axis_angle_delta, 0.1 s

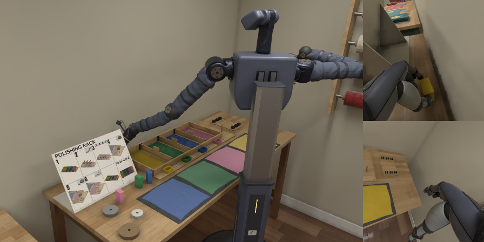R 420 -320 497, 0 0 -100, 100 0 0, 96, tips 15 -12 123, 21 106 124, 4 106 125, -13 107 122, -28 104 102. L 225 803 55, 26 39 -88, 84 -55 0, 21, tips 15 -21 124, 16 -71 125, 6 -44 68, -10 -40 61, -21 -40 55. Base. Camera -1539 505 1009, 92 -7 -38, -6 -100 4

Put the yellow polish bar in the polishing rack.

right position: 0.0 0.0 0.0; thumb: 0.0 0.0 0.0
left position: 0.0 0.0 0.6; gripper: 0.6; thumb: 0.1 -1.3 -0.3; index: 0.2 1.4 -0.3; middle: 0.0 0.0 -0.2; ring: 0.0 0.0 -0.2; little: 0.0 0.0 -0.1
base: 0.0 0.0 0.0
